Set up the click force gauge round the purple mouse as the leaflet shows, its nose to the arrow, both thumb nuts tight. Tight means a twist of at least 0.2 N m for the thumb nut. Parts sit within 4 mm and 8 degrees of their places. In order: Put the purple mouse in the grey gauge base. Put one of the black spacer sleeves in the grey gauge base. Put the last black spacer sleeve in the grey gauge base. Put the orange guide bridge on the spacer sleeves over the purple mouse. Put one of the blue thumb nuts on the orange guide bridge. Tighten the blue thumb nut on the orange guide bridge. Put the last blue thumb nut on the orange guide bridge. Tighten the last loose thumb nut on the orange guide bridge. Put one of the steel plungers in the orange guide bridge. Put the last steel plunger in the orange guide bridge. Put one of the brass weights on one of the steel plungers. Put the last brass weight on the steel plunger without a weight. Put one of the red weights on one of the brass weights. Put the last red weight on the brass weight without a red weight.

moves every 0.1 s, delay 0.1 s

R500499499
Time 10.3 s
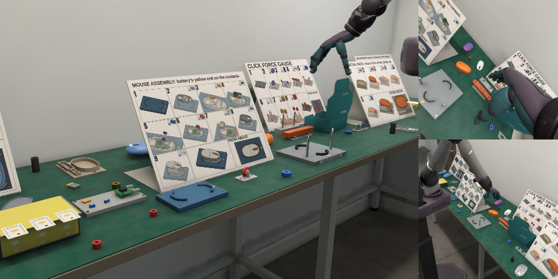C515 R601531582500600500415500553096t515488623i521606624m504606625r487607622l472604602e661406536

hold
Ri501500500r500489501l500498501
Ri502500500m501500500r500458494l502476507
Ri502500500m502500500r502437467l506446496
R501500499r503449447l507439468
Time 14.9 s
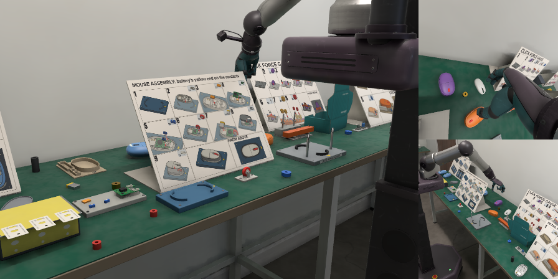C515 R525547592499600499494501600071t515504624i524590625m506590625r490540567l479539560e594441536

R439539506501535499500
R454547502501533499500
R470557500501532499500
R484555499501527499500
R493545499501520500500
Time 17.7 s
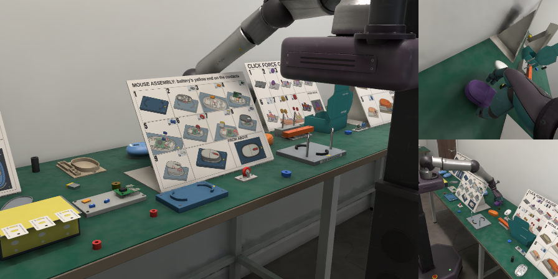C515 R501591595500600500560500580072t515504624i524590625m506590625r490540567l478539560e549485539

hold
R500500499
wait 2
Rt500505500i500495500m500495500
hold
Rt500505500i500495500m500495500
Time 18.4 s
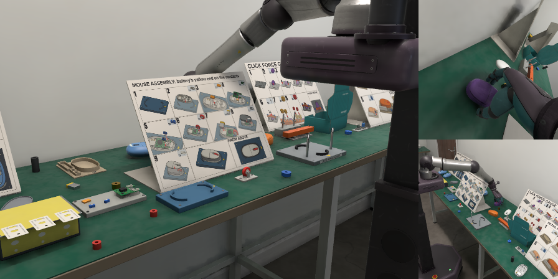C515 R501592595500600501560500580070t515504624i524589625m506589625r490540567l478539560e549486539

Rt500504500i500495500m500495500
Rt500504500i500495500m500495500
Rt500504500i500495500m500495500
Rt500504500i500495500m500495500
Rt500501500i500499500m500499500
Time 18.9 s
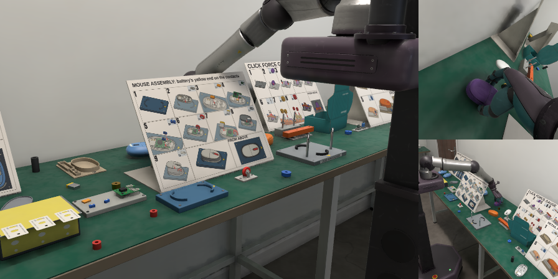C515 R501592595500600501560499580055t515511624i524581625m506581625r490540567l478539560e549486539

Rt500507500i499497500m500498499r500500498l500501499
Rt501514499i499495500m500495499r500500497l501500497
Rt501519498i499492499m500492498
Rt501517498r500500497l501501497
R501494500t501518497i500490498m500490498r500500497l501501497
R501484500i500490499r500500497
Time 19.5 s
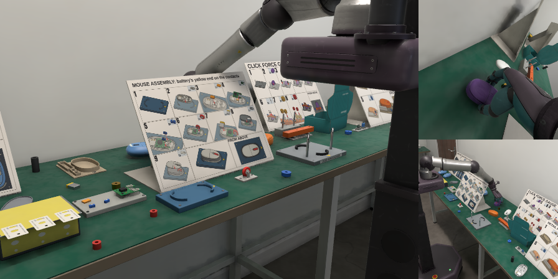C515 R500592595500600500560500580052t515513625i523580625m506580625r490540563l479540556e549486539

R504469499500501500500r500500497l500500498
R509454498500502500500i499491499m500491498r500500497l500500498e518467508
R519442498500503500500
R532436496499503500500r500501497l500501498
R545436495499504500500
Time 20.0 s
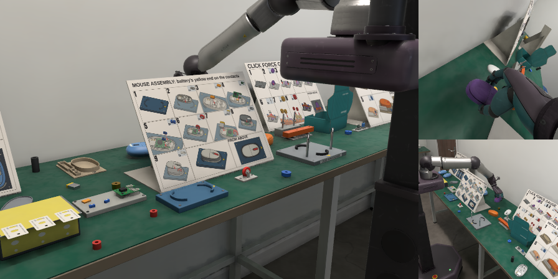C515 R505574595500600501562499579052t515513624i524579625m506579625r490540558l479540553e557472542

R555440493499504500500
R561444491500504500500
R565448489500504500500r499501499l500501499
R567452486499504500500e558452487
R569459483499504500500e558456482
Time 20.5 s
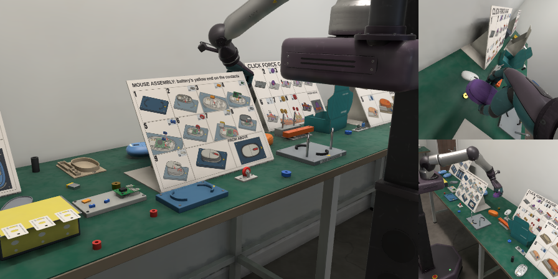C515 R527553592500600501566500575052t515513624i524579625m506579625r490541557l478541551e575453541

R571469477499504500500r500502499e556461479
R572482469500505500500e552466476
R569498462500505499500e547476478
R565514456499504499500
R560526453499504500500
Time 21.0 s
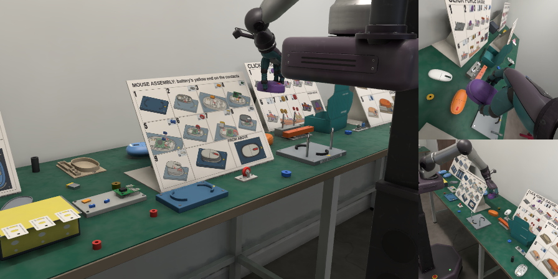C515 R555544581500600501570500571052t515513624i524579625m506579625r490543556l478542551e598436533

R557532451499504500500
R555535452500504500500e530508492
R552538454500504500500e530515495
R544541461499504500500e525524501
R530543473499503500500e517531507
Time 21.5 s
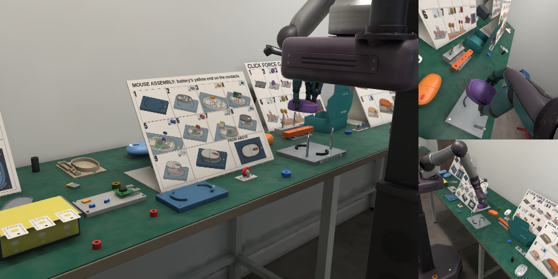C515 R580560561500600500574500567052t515513624i524579625m506579625r490543556l478542551e614439528

R517544484
R507544493500501499500
R503541497
R501536499
R500526499e500526508
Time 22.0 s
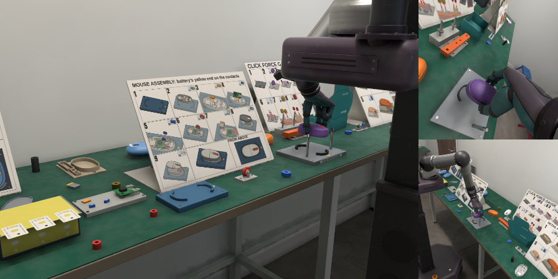C515 R584576557500600499575500566052t515513624i524579625m506579625r490543556l478542551e615451533

R500515499e501516504
hold
hold
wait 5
R499499498
hold
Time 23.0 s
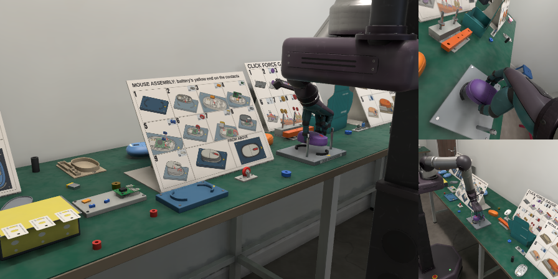C515 R584582557501600500576500565052t515513624i524579625m506579625r490543556l478542551e615458535

Rt502518498
hold
hold
R501504499500501500500
R501509499
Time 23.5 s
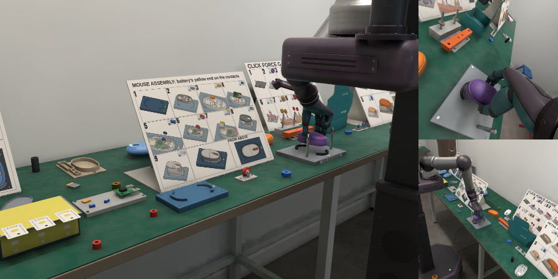C515 R584582557501600500576500565052t516513624i524579625m506579625r490543556l478542551e614458535

R501513499
R501514499
R501512499
R501511499
R500508499
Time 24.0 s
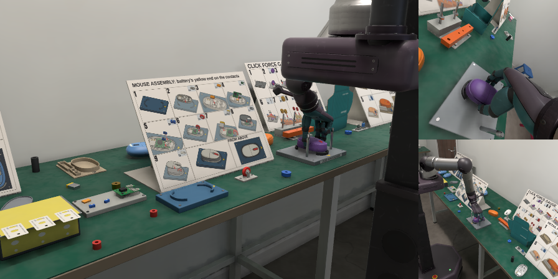C515 R584587557501600499576500565052t516513624i524579625m506579625r490543556l478542551e614462536

R500506499
hold
hold
hold
R500499499
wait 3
Rt501512499i500495500m500495500
Rt500502500i500499500m500499500
Rt500498500i500502500m500502500
Rt500496500i500504500m500504500
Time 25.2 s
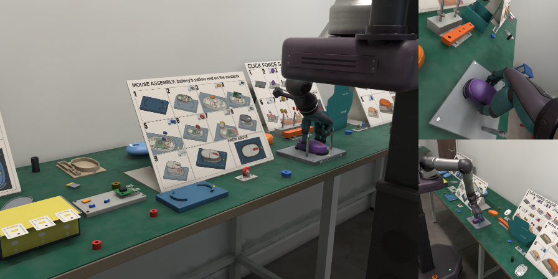C515 R584588557501600499576500565053t515511625i524580625m506580625r490543556l478542551e613464537

R500500499t500493500i500508500m500508500r500499501l500499501
Rt500491500i500509500m500510500r500499502
Rt500495500m500507500r500498506l501498505
Rr500499504l501499503
R500496499r500499506l500499503
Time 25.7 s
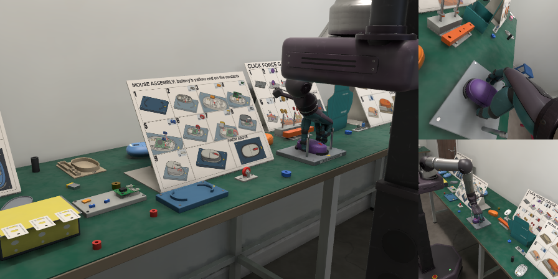C515 R584589557501600499576500565072t515503625i524590625m507590625r490541560l478540554e613464537

R500487499r500499505l500499504
R500476499
R500464499l501500503
R499458499r500500501e505463488
R498455499e505462486
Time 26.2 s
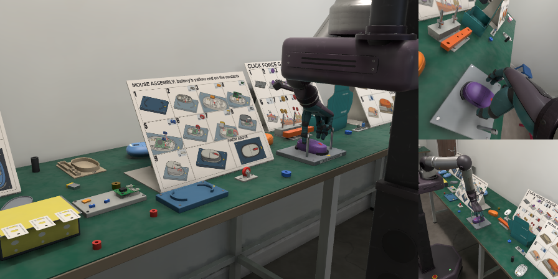C515 R584581557501600500576500565072t515503624i524590625m507590625r490540565l479539559e613458536

R491460500l500500501
R477470501
R464481502
R461491502
R468496502
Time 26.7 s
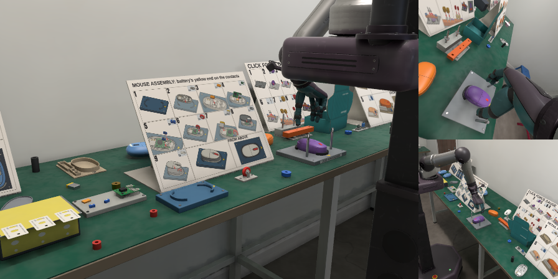C515 R575567558501600500576500565072t515503625i524590625m507590625r490540566l479539560e609446534

R480499500
hold
hold
R500500499
hold
hold
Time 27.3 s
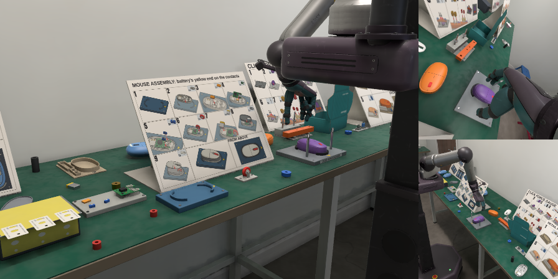C515 R570567558501600499576500565072t515503625i524590625m507590625r490540566l479539560e605447535

hold
B500502500
B500508500
B500519500
B500531500
B500542501
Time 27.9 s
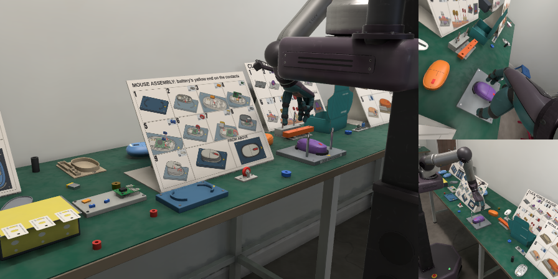C515 R567567555500600499576500565072t515503625i524590625m507590625r490540566l479539560e603447533

B499551501
B499558501
B499564500
B500567500
B500568501
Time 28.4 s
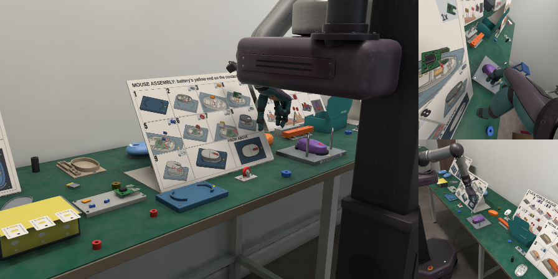C515 R541567533501600499576500565072t515503625i524590625m507590625r490540566l479539560e576447510

B500567501
B499564501
B499559501
B499552501
B500543500
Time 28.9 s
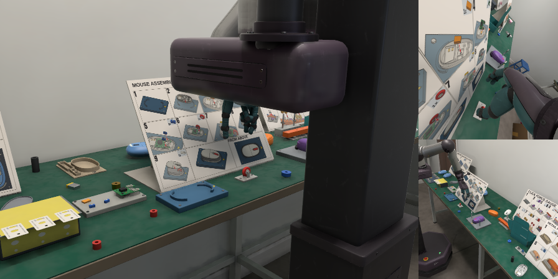C515 R518567513501600500576500565072t515503625i524590625m507590625r490540566l479539560e556447493

B500534500
B500523500
B500511500
hold
hold
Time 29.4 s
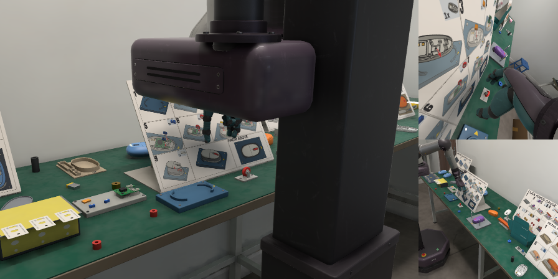C515 R507567504501600500576500565072t515503625i524590625m507590625r490540566l479539560e543447482

hold
hold
hold
hold
hold
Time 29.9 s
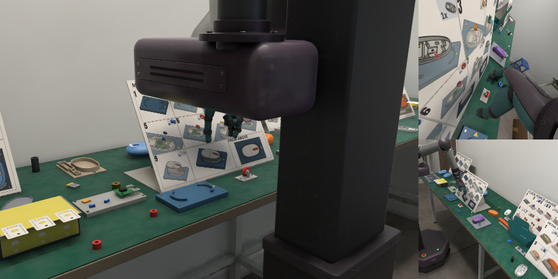C515 R508567505501600499576500565072t515503625i524590625m507590625r490540566l479539560e544447482

R492497493t500502500i500497500m500498500
R481495487500499500500t500512500i500488500m500488500
R465491476500492500500i500488500
R452487468500485500500t500511500i500488500m500488500e470498507
R442484461500479500500t500510500i500495500m500495500e463497507
R437482457500475500500t500508500i500495500m500495500e458497507
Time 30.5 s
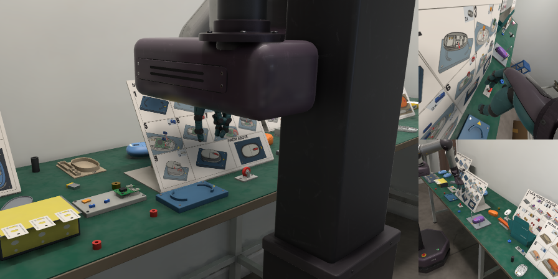C515 R499565499501600499571500570049t515514625i524578625m507578625r490540566l479539560e537447484

R434482456500474500500t500502500i500496500m500495500e450497505
R432482456500473501500i500499500m500499500e448498503
R429483461500473501500t500505499i499497500m500497499r500500499l500500499e445499500
R427486466500473501500t500501500i500499500m500499500r500500501l501500500e446501499
R423491478500473500500t500506499i499496499m500496499r500500499l500500499e448504498
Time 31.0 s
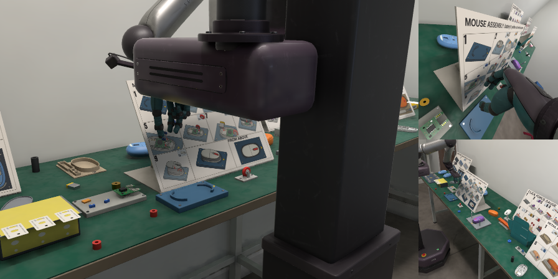C515 R471558482501600500541500591038t515520624i524573625m506573625r490540566l479539560e518446486

R421497489500473500500t500499500i501500500m500499500r500500501l500500501e453508497
R420502502500473500500i500501500e458509496
R420506512500473501500e465512497
R422511521500473501500t500499500e470515498
R425515528500473501500m500501500e474519499
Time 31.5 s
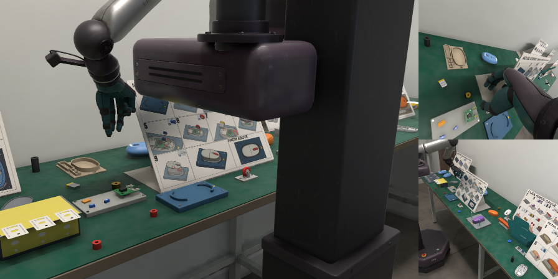C515 R439557478501600500504500600034t515522624i524571625m506571625r490540566l479539560e498448484

R429518535500472501500l500500499e477521499
R431520540500472501500e480525500
R433521544500473501500e481528500
R433521546500473501500e478531498
R434520547500473502500e474535496
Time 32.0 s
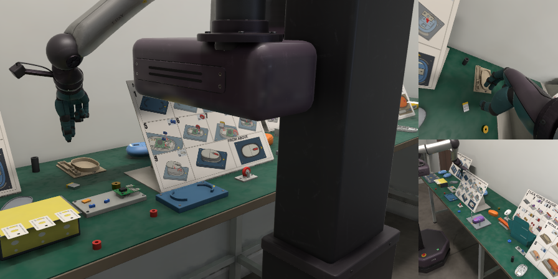C515 R408564491501600499465501594035t515522624i524572625m506571625r490540567l478539559e487458484

R436521546501475502500e472539493
R441524543501482502500e467547489
R448528537
R464530526
R480528516
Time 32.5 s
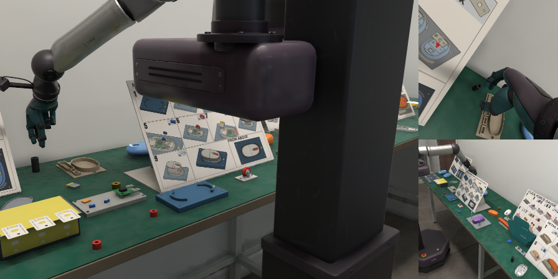C515 R382574509501600499439502579035t515522624i524572625m506571625r490540567l478539559e475474480

R493519508
hold
R502503502
hold
R502500500
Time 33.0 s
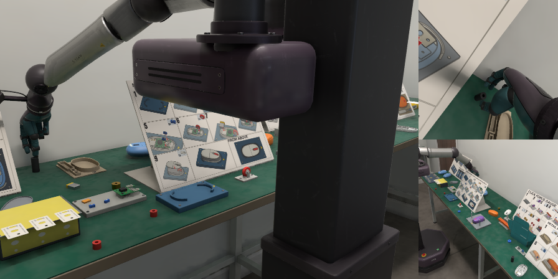C515 R376582513500600500438500579035t515522624i524572625m506571625r490540567l478539559e470483477

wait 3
R502499500
hold
hold
R503503500
R504508500500499500500
R504512500
R503514499
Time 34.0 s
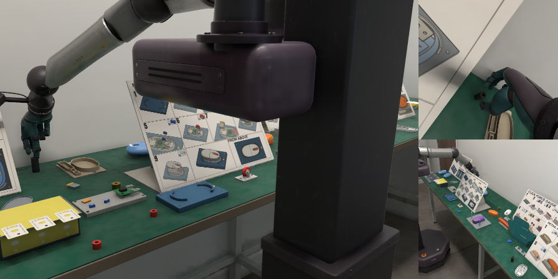C515 R377583513500600500438500579035t515522624i524572625m506571625r490540567l478539559e470484477

R501512499
R501510499
hold
hold
hold
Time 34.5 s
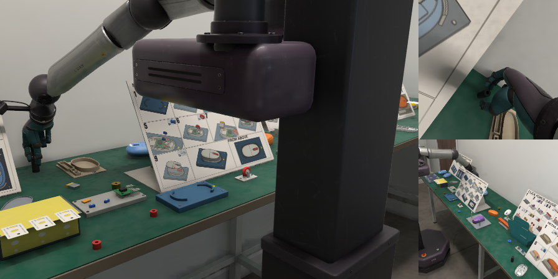C515 R377588513500600500438501578035t515522624i524572625m506571625r490540567l478539559e469487476

hold
Rt500504500i500496500m500496500
hold
Rt500504500i500495500m500496500
Rt500504500i500495500m500496500
Ri500495500m500496500
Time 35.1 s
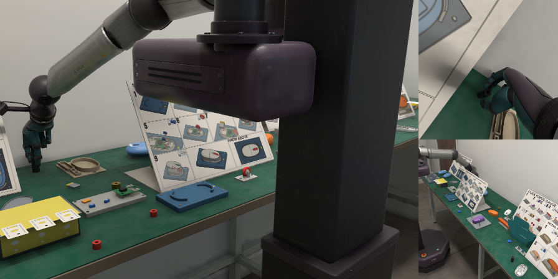C515 R377588513500600500438500578025t515527624i524566625m506567625r490540567l478539559e469487476

Rt500503500i500495500m500496500
Rt500503500i500495500m500496500
Rt499504500i500495500m500496500
Ri500495500m500496500
Rt500499500i500500499m500495500
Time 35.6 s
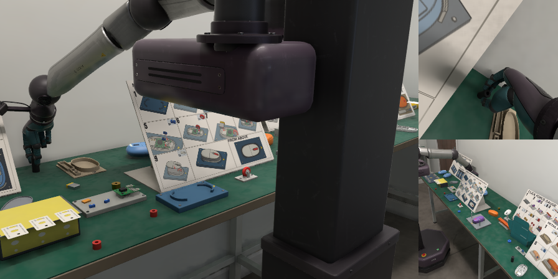C515 R377588513500600500438500578015t515530624i524560626m506560625r490540567l478539559e469487476

R501493500i500500499m500495500
R501483500m500495500
R505471496t500502500m499500500
R513463488t500508499i499498500m500499499r500500498
R527461477t500510498i499497500r500500497l501500497e525456516
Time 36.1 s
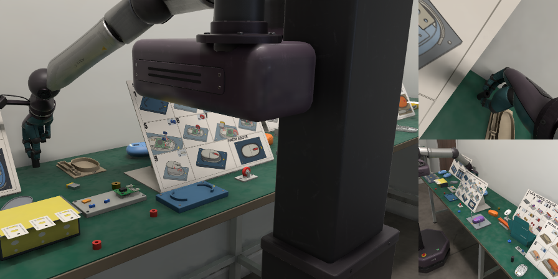C515 R378582512500600500438500578015t515529625i524560625m506557626r490540567l478539559e470484477

R543464464i499497499m500497498e534452518
R555469453t500508497i499495498m500495497r500500497e541452517
R561473447t501509497i499494498m499494497r500500497l501501498e542456514
R563475444t501511497r500500497l501501498e540461510
R563476443t501513496i499494498r500500497l500500498e539465507
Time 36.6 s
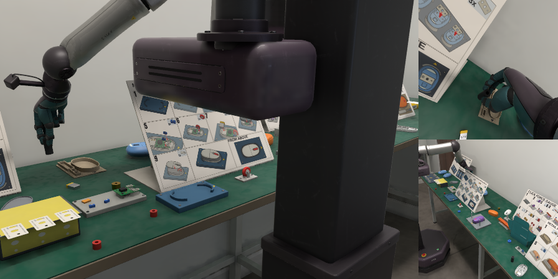C515 R396569496500600500438500578012t515532624i524560625m506557625r490540562l479540556e484465484

R563477443t501514496i499493498m500494497r500500497l500500498e536469504
R563477443l500500498e534472502
R562478445i499492497m500493497r500501497l500501498e532475501
R559479447l500501498e527478499
R551482454e522482499
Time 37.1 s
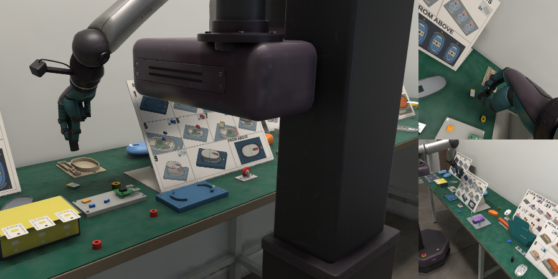C515 R424559472500600500438500578011t515532624i524559625m506556625r490541557l479541552e501450486

R540485463i498493498r499501499l500501499e516487498
R527490476
R515495487
Rr500502499
hold
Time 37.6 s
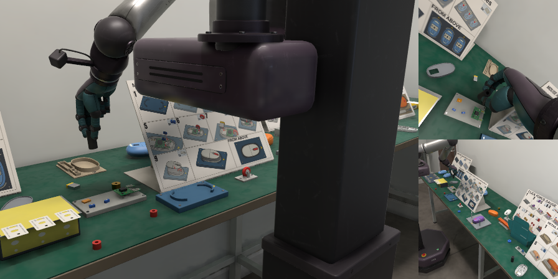C515 R434555462500600500438500578011t515532624i524559625m506556625r490542556l478542551e506446485

hold
R501499499
hold
B500498500
B499494500
B497487500
B495479500
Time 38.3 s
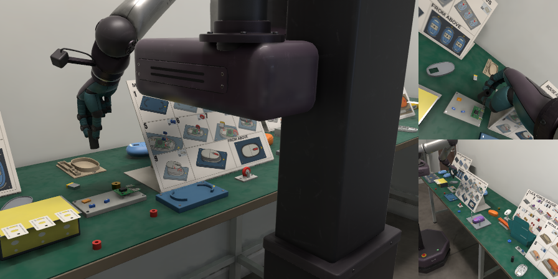C515 R435555462500600500438500578011t515532624i524559625m506556625r490543556l478542551e507446486

B493471500
B492465500
B491459500
B489453499
Rt500514496 B488447499
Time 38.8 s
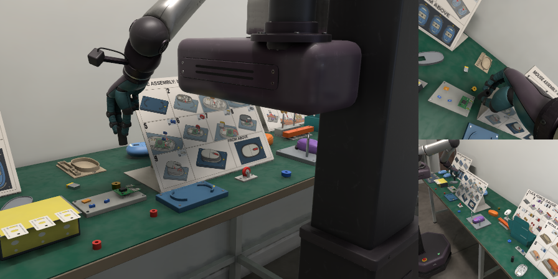C515 R454555472500600500438500578011t515532624i524559625m506556625r490543556l478542551e526446496

B487443500
B486439500
B485435500
B485432500
B485430500
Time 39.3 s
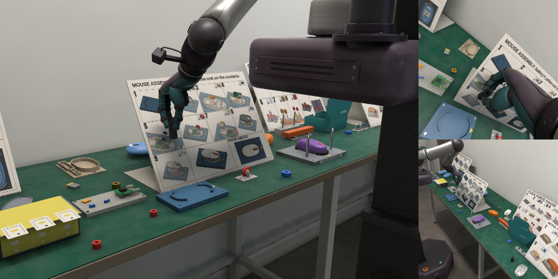C515 R481555486500600500438500578011t514532624i524559625m506557625r490543556l478542551e549446508

B484428499
B483428499
B483428500
B484429500
B485430500
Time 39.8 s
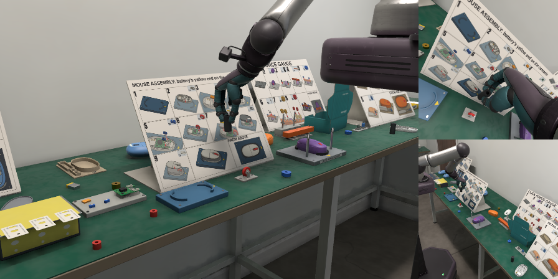C515 R515555505500600500438500578011t514532624i524559625m506557625r490543556l478542551e583446526

B485432499
B485435500
B486439500
B487443500
B488448499
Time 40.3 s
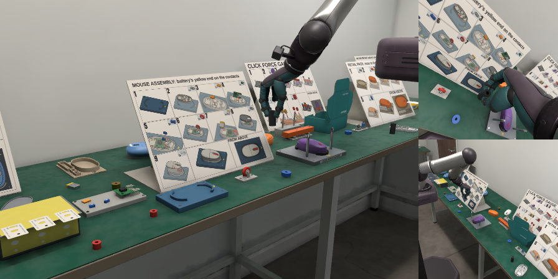C515 R547555522500600500438500578011t514532624i524559625m506557625r490543556l478542551e615446543

B489453499
Rt500513496i498492497m500494497 B491459500
B493466500
B494473500
B495480500
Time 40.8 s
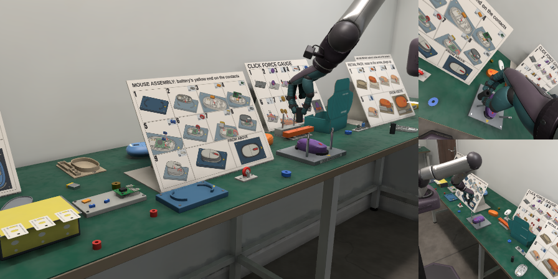C515 R567555533500600500438500579011t514532624i523559625m506557625r490543556l478542551e637446555

B497486500
hold
hold
hold
hold
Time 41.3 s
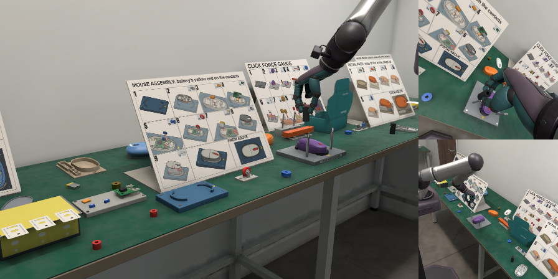C515 R571555535500600500438500579011t514532624i523559625m506557625r490543556l478542551e643446558

hold
hold
R509507507500505500500
R517515513500510500500
R521524516500514500500
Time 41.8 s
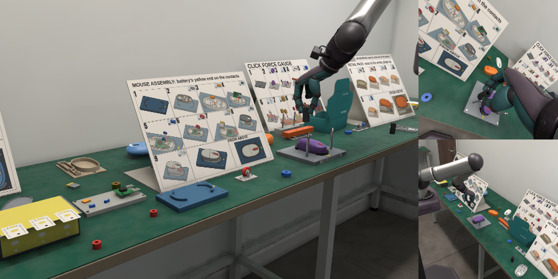C515 R573557536500600499442501581011t514532624i523559625m506557625r490543556l478542551e643447558

R518526514500513500500e505527509
R512521508500509500500t502513496i499492497e502523507
hold
R503504501
hold
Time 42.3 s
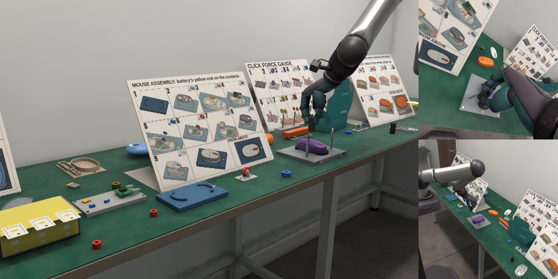C515 R578564540500600499452501588011t514532624i524559625m506557625r490543556l478542551e645455561

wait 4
R500499499
hold
hold
R499500500500500501500
R499500500501500502500
R498501501501500504500
R498501501501500504500
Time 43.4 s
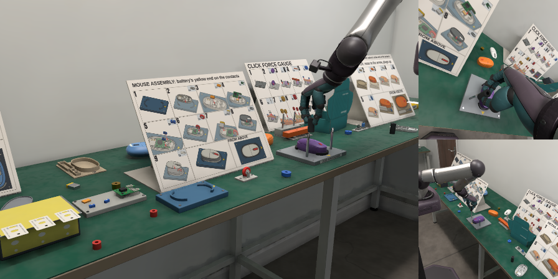C515 R577564540499600500452500588011t514532624i524559625m506557625r490543556l478542551e645455561

R499502501500500504500
R500503500
R501505500
R501506500
R501507500
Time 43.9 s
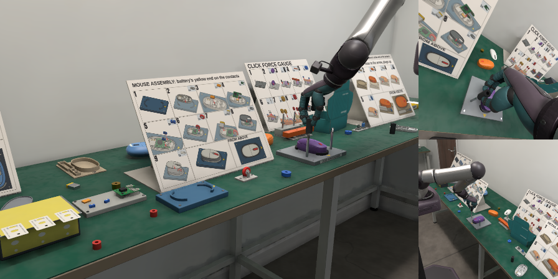C515 R576565541495600500452498588011t514532624i524559625m506557625r490543556l478542551e646457562

R501507500
R501506499
R501503499
hold
hold
